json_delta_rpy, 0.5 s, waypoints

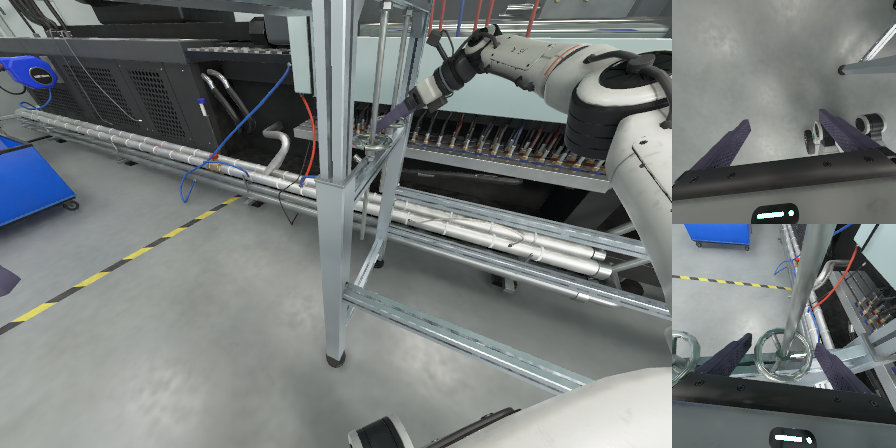R 742 -389 802, 62 41 -67, 55 -84 0, 117. L 416 348 788, 0 0 -100, 0 -100 0, 128. Camera 150 -28 1001, 72 -25 -65, -33 -94 0

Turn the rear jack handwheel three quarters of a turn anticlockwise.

{"right": {"position": {"x": 1.0, "y": -7.5, "z": -1.7}, "rotation": {"roll": 0.0, "pitch": 0.1, "yaw": -30.7}}, "left": {"position": {"x": -0.1, "y": -0.1, "z": -0.1}}}
